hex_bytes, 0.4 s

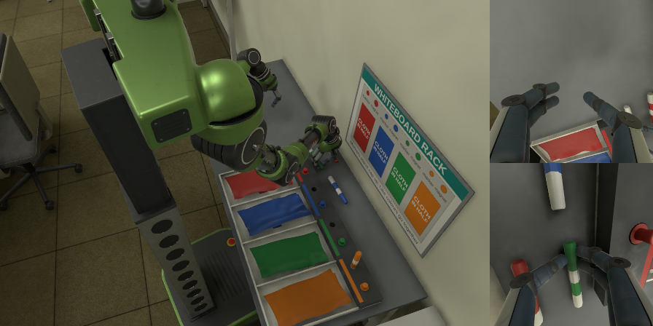R 251 1211 941, -21 97 -7, -92 -23 -31, 12, tips 0 -14 144, 12 14 146, -12 15 146. L 36 1089 1185, 0 100 0, 97 0 -22, 35, tips 0 27 146, 12 -26 147, -12 -25 146. Base. Camera 1227, -4 78 62, 100 6 0

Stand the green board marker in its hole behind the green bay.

8168236DF80D81B806FFF800800800800800800800800800800800800800800800B8F800800800800800800800800800800800800
